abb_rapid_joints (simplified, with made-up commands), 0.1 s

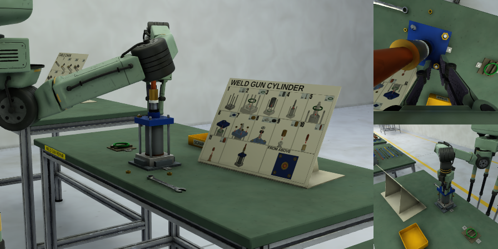R joints 36 108 -79 94 -69 107 -133, 695 96 172, -10 -10 -99, -26 96 -7, 19. Torso joints 569. Base. Camera -196 -1355 408, 56 81 -17, 82 -57 0
MoveAbsJ [36.2,108.1,-78.7,94.3,-68.7,107.2,-132.7], v10, fine, tool0;
g_MoveTo 18.6;
Set_torso [569.3];
Set_base [0.0,0.0,0.0];

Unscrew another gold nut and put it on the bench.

MoveAbsJ [36.0,108.2,-79.0,94.2,-68.5,107.2,-131.7], v20, fine, tool0;
g_MoveTo 27.8;
Set_base [-0.1,0.0,0.0];
